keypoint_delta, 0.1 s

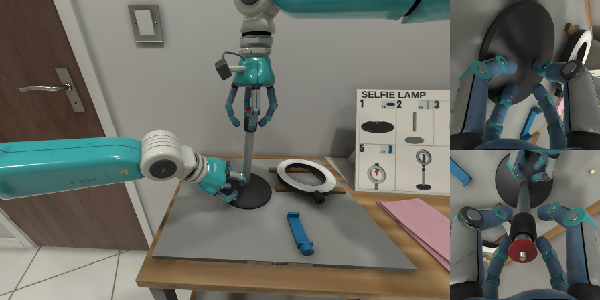R 56 114 347, 0 100 0, -3 0 100, 41, tips 0 -27 123, 27 0 124, 0 27 123, -27 0 123. L 25 282 327, 63 66 40, 2 -53 84, 28, tips 0 21 123, 21 0 123, 0 -21 123, -21 0 123. Base. Head 3 29. Camera 332, 0 48 88, 100 0 0

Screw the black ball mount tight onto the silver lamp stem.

R501502500529499514472499487t500500500i499500500r500500500 L499507500499496508498507489t500500500i503500501m500490503r500500500 B500500500 E499500
